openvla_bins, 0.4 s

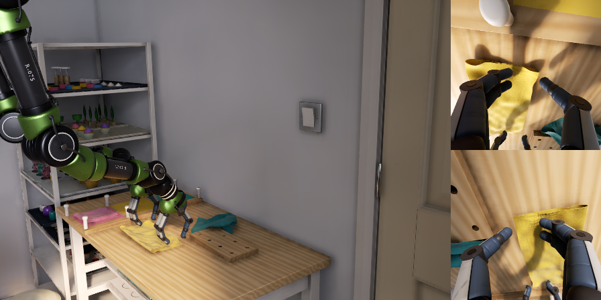R -165 279 1444, 1 97 26, -86 14 -49, 44, tips 0 -32 146, 12 30 146, -12 30 146. L -287 247 1607, 8 98 18, 76 -17 63, 44, tips 0 31 145, 12 -30 147, -12 -30 147. Base. Camera 1383, -3 -98 -21

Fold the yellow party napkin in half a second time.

130 128 129 128 128 128 89 128 128 128 128 128 128 128 128 128 130 128 130 128 128 128 90 128 128 128 128 128 128 128 128 128 128 128 128
